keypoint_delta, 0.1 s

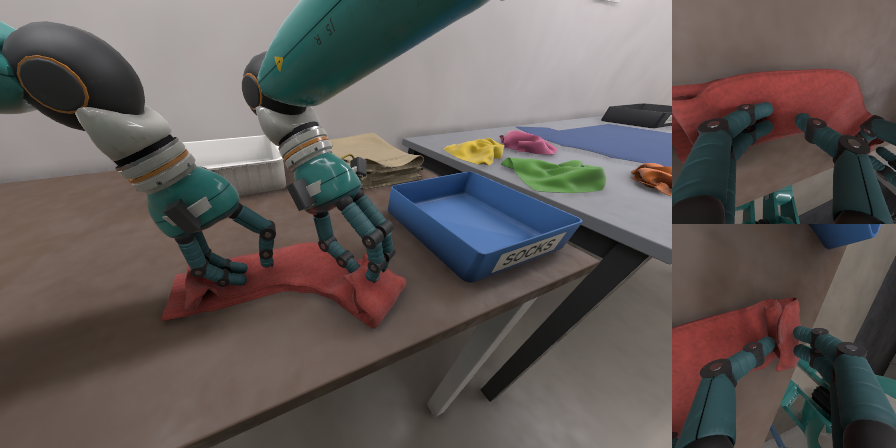R 36 213 209, 44 81 -37, 63 -58 -51, 20, tips 0 -19 145, 12 18 147, -12 18 147. L -121 231 228, 33 94 9, 91 -34 25, 24, tips 0 21 145, 12 -20 146, -12 -20 146. Base. Head 8 35. Camera 257, 0 57 82, 100 0 0

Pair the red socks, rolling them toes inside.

R499493502486508511494507504t500497500i500502500m500502500 L500501500504498502496501499t500500500i500499501m500498500 B500500500
